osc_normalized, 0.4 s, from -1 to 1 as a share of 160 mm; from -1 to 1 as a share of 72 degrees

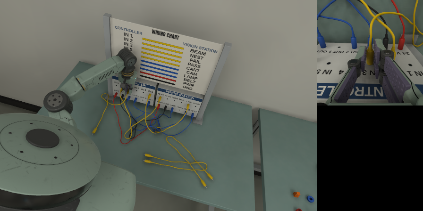R 808 46 135, 11 0 -99, -2 100 0, 12. Base. Camera -31 -233 1041, 66 8 -75, 24 -96 12

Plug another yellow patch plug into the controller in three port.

[0.021, 0.001, 0.002, 0.000, 0.000, 0.000, 0.56, 0.000, 0.000, 0.000]
